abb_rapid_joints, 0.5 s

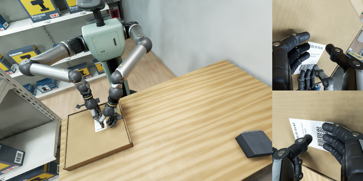R joints 103 51 -109 118 -67 -23 -25, 577 -239 96, 47 -1 -88, -88 2 -47, 19, tips 0 -19 145, 23 17 146, 0 17 146, -23 17 146. L joints 97 -1 -105 61 -43 12 -85, 675 -182 127, 24 -53 -82, 34 -74 58, 30, tips 0 25 145, 23 -23 147, 0 -23 146, -23 -23 147. Torso joints 695. Base. Camera 1085 -46 805, -65 14 -74, 34 93 -12
T_ROB_R: MoveAbsJ [103.0,50.5,-109.0,117.5,-66.8,-22.8,-24.8], vmax, fine, tool0;
T_ROB_R: g_MoveTo 19.1;
T_ROB_R: Set_thumb [0.0,-19.4,145.0];
T_ROB_R: Set_index [23.0,17.3,146.3];
T_ROB_R: Set_middle [0.0,17.4,146.3];
T_ROB_R: Set_ring [-23.0,17.2,146.5];
T_ROB_L: MoveAbsJ [96.6,-0.7,-105.1,61.3,-43.4,12.4,-84.9], vmax, fine, tool0;
T_ROB_L: g_MoveTo 30.0;
T_ROB_L: Set_thumb [0.0,24.8,145.2];
T_ROB_L: Set_index [23.0,-23.3,146.7];
T_ROB_L: Set_middle [0.0,-22.8,146.4];
T_ROB_L: Set_ring [-23.0,-22.8,146.7];
Set_torso [695.1];
Set_base [0.0,0.0,0.0];

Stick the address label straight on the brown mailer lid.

T_ROB_R: MoveAbsJ [102.7,50.5,-109.2,117.4,-66.4,-23.2,-24.9], vmax, fine, tool0;
T_ROB_R: g_MoveTo 22.0;
T_ROB_R: Set_thumb [0.0,-19.6,144.9];
T_ROB_R: Set_index [23.0,19.4,147.1];
T_ROB_R: Set_middle [0.0,19.7,147.2];
T_ROB_R: Set_ring [-23.0,19.6,147.4];
T_ROB_L: MoveAbsJ [95.9,5.3,-105.7,65.6,-42.4,12.4,-87.1], vmax, fine, tool0;
T_ROB_L: g_MoveTo 30.3;
T_ROB_L: Set_thumb [0.0,24.8,145.3];
T_ROB_L: Set_index [23.0,-23.3,146.8];
T_ROB_L: Set_middle [0.0,-23.0,146.4];
T_ROB_L: Set_ring [-23.0,-22.7,146.8];
Set_base [0.0,0.2,0.0];
